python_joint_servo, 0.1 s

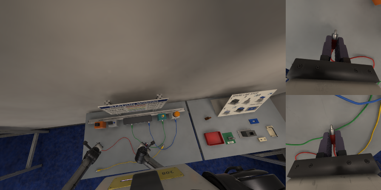R joints -25 -1 -47 80 -41 -70 110, 100 -15 89, 21 -25 -95, -76 -65 0, 13. L joints -31 39 -24 91 -5 -39 77, 158 400 89, 29 18 -94, 51 -86 0, 13. Torso joints 760. Base. Camera 215 -8 1033, 36 -5 -93, -14 -99 0
right.servo_j([-0.434, -0.024, -0.812, 1.392, -0.709, -1.219, 1.922])
right.gripper.move(0.013)
left.servo_j([-0.544, 0.672, -0.426, 1.584, -0.088, -0.688, 1.352])
left.gripper.move(0.013)
torso.move(0.760)
base.move(0.000, 0.000, 0.000)

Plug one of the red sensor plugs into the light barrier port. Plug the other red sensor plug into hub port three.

right.servo_j([-0.352, -0.013, -0.871, 1.369, -0.655, -1.187, 1.723])
right.gripper.move(0.000)
left.servo_j([-0.476, 0.739, -0.516, 1.567, -0.037, -0.630, 1.232])
left.gripper.move(0.000)
